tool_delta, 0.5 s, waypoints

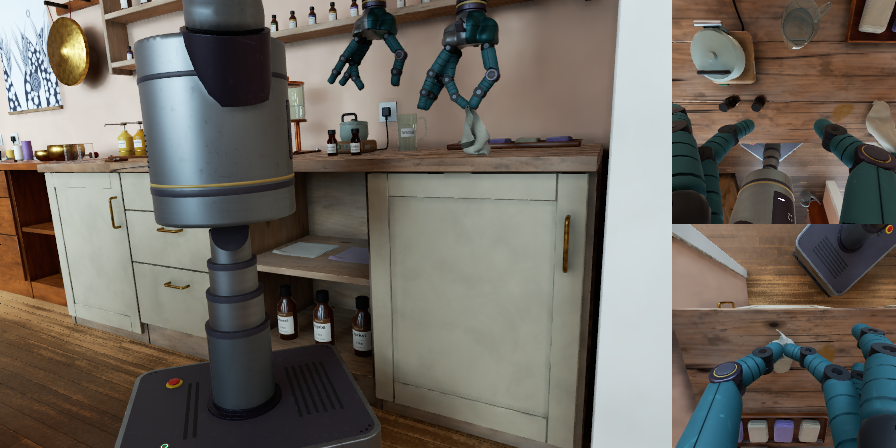R 382 -67 1368, -5 100 -8, -86 0 50, 0, tips 0 -16 233, 37 124 232, 0 10 234, -37 139 227. L 153 -165 1696, 1 100 0, 86 -1 -51, 104, tips 0 68 232, 37 -160 210, 0 -65 234, -37 -164 207. Camera 992, -1 20 98, 100 5 0

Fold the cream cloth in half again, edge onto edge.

R472496455500507500501t500531484i500500500m500457476r500504498 L500500500500500500501t500500500i500495495m500500500r500500500
